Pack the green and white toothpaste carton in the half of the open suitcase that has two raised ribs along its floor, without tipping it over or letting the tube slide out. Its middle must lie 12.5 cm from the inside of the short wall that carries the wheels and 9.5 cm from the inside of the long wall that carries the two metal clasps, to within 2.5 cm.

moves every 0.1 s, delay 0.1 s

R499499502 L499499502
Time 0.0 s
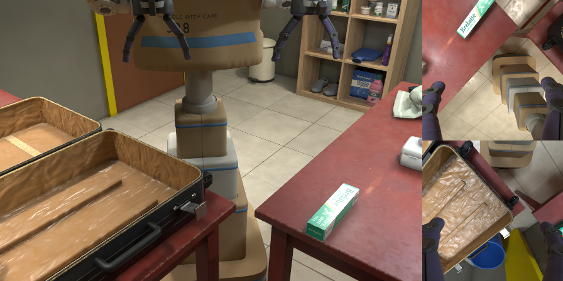C529 R466574490500600500600500509126t500426646i500574647e424504525 L556575487500600500400500491126t500575646i500426647e574505539

R499501502 L499501502
R499506501e502508499 L499506502e498508497
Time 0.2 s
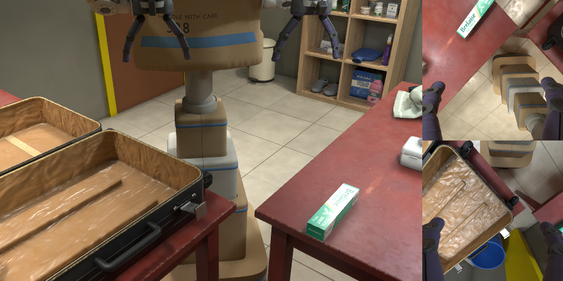C529 R466574490500600500600500509126t500426646i500574647e424504525 L556575487500600500400500491126t500575646i500426647e574505539

R499512501e502515499 L500512501e497515498
R499518501e502521499 L500518501e497521498
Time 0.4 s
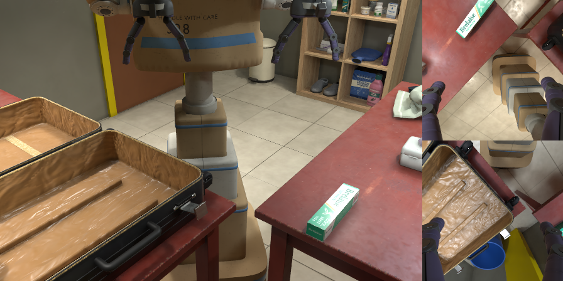C529 R466577490500600500600500509126t500426646i500574647e424505525 L555577487500600500400500491126t500575646i500426647e575506539

R499522501e500523497 L499522501e500523497
R499526502e499525495 L499526502e503525496
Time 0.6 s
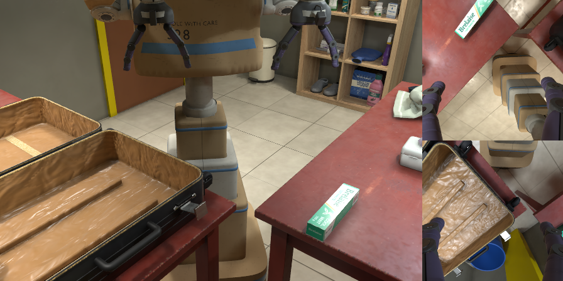C529 R466581490500600500600500509126t500426646i500574647e424510524 L556581487500600500400500491126t500575646i500426647e574510539

R499524502e500524496 L499524502e501524496
R500523502e501524497 L500523502e500524497
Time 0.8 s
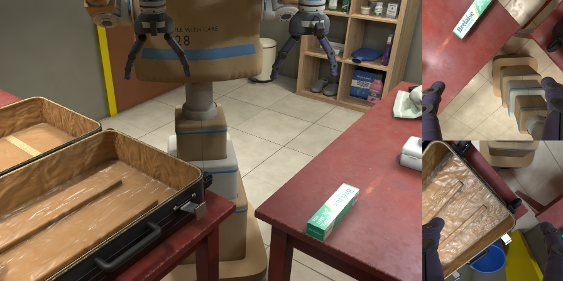C529 R466587490500600500600500509126t500426646i500574647e423515524 L556587487500600500400500491126t500575646i500426647e575515538

R500521502e501523498 L500521502e499523497
R499521502e501523498 L499521502e499523497
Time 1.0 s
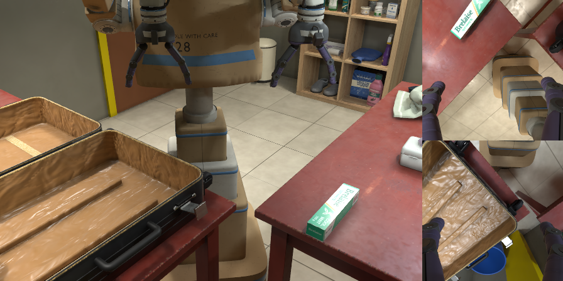C529 R466592490500600500600500509126t500426646i500574647e423520523 L556592487500600500400500491126t500575646i500426647e576520538

R499520501e501522498 L499520502e498522497
R499520501e502523498 L499520501e499523497
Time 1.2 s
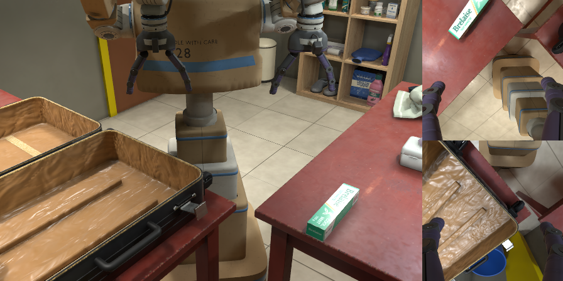C529 R466597490500600500600500509126t500426646i500574647e422524523 L556597487500600500400500491126t500575646i500426647e576525538

R499521501e501523497 L500520501e499523497
R499522502e501523497 L500521502e499523497
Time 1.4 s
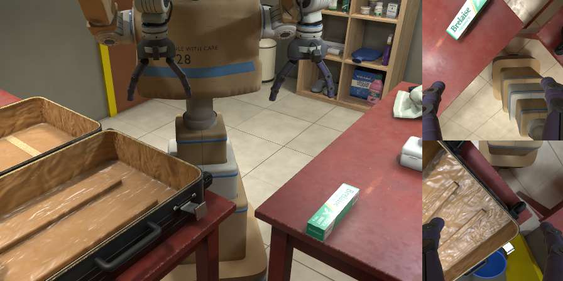C529 R466601490500600500600500509126t500426646i500574647e422529523 L556601487500600500400500491126t500575646i500426647e577529538

R500521502e501523497 L499521502e499523497
R500520502e501523498 L499521502e499523497
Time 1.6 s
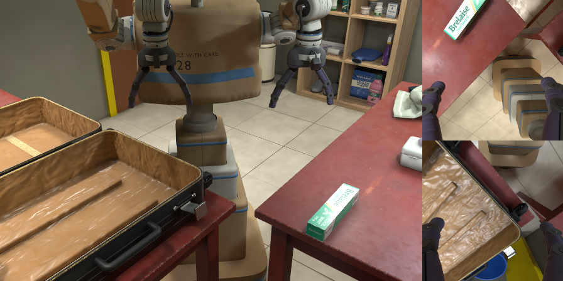C529 R466606490500600500600500509126t500426646i500574647e422534522 L556606487500600500400500491126t500575646i500426647e577534538

R499519501e501521498 L499518501e498522497
R499516501e502520499 L499515502e497520498
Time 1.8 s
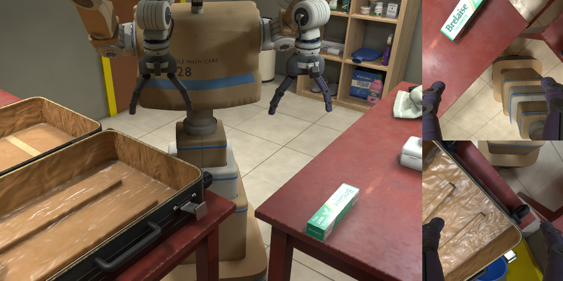C529 R466611490500600500600500509126t500426646i500574647e422538522 L556611487500600500400500491126t500575646i500426647e578539538

R499510502e502515500 L499510502e497515499
Re502508500 L500504502e497508499
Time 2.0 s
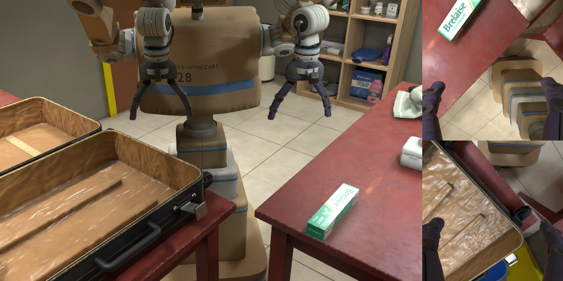C529 R466614490500600500600500509126t500426646i500574647e422542522 L555614487500600500400500491126t500575646i500426647e578543537

hold
hold
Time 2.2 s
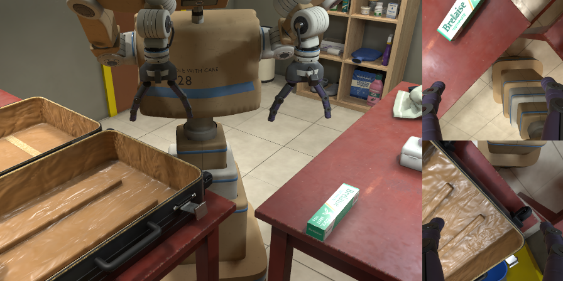C529 R466614490500600500600500509126t500426646i500574647e422544522 L556614487500600500400500491126t500575646i500426647e577544538

hold
hold
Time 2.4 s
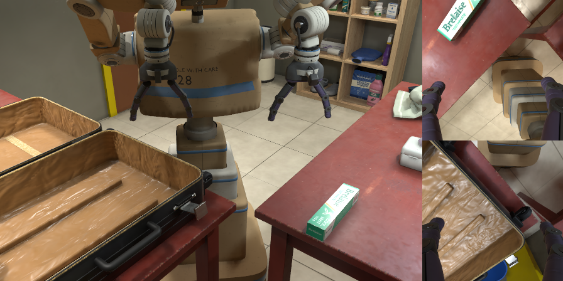C529 R466614490500600500600500509126t500426646i500574647e422544522 L556614487500600500400500491126t500575646i500426647e577544538

R494500501 L504503497497502501500t500496500i500505500
R487499501e491497503 L509506493495505503500t500488500i500512500e515502504
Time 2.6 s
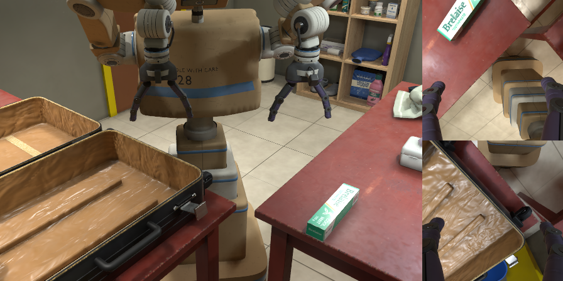C529 R466614490500600500600500509126t500426646i500574647e422544522 L556615487500600500400500492126t500574646i500426647e577544538

R478498501e483493507 L514510490492509505500t500488500i500512500
R470498501e477490511 L516512488489511506500t500490500i500511500
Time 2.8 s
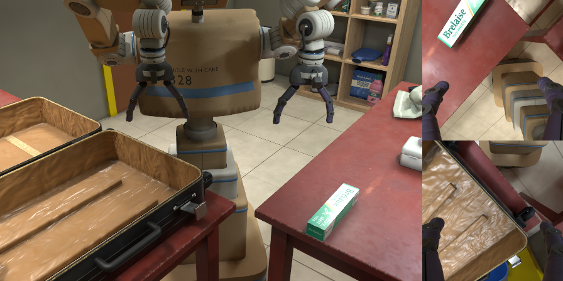C529 R462614490500600500600500509126t500426646i500574647e419543523 L558617485497600495400497496116t500567646i500434647e581545539

R463498502e473489515 L515512487488512506500t500493500i500511500
R457498501e471488518 L514511488487512506500t500495500i500511500
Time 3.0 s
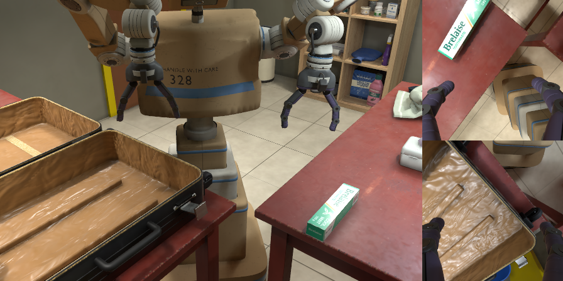C529 R455614490500600500600500509126t500426646i500574647e414541525 L562620482492599488400492505104t500561646i500440647e588547541

R454498501e471493516 L514511489487512507500t500495500i500510500
R454497501e471498512 L514511489487512507500t500494500i500504500
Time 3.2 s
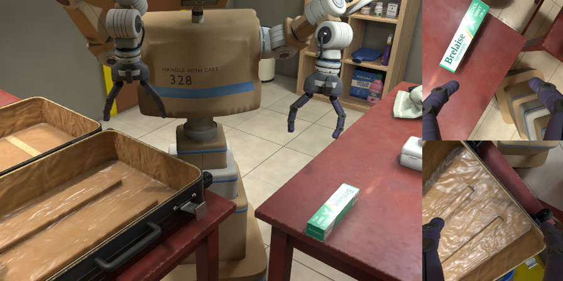C529 R446614490500600500600500509126t500426646i500574647e407539529 L564622479486597480402489515093t500557646i500447647e595550543

R455498501e473501510 L513511490487512506500t500493500i500503500
R454498501 L513511490487512506500t500501500i500506500
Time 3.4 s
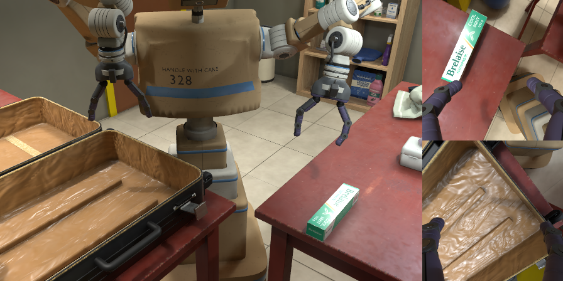C529 R437613490501600500600499509126t500426646i500574647e400538532 L567625476479594473404486525087t500554646i500450647e602554546

R455498501 L514512490487512507500t500489501i500524498
R457497501 L513513490488512507500t500498500i500501500
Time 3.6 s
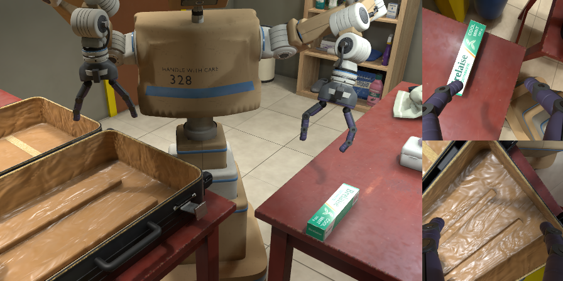C529 R427613490501600500600499509126t500426646i500574647e394538535 L570627473472590467408484535083t500553647i500453647e608558549

R463497501 L513514489488512507500i500497500
R467498501 L514515488488512507500t500502499i500488500
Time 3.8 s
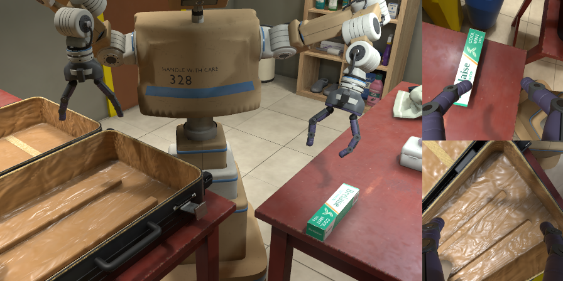C529 R418613490501600500600499509126t500426646i500574647e389539537 L572630471464585462412483545069t500547647i500461647e613564551

R473498500 L515516489488512507500
R479498501 L514515489489510506500e507516501
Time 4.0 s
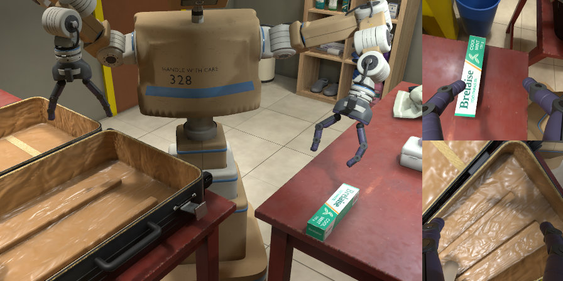C529 R411613490501600500600499509126t500426646i500574647e386540539 L575634468456580459418483554078t500549646i500454647e617569552

R485499501 L510512492492507504500e501506498
R489499501 L506507495495504502500e498500497
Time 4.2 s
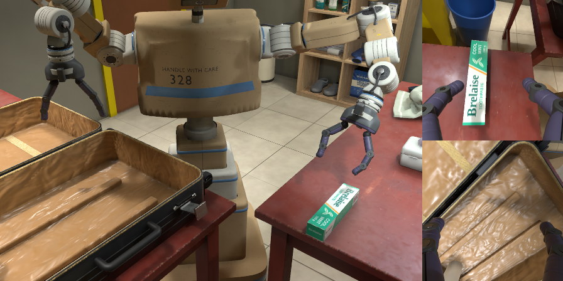C529 R408612490500600500600500509126t500426646i500574647e384540540 L578637465450575457422484561080t500549646i500452646e619573553

L503503498497502501500e498500497
R498499501
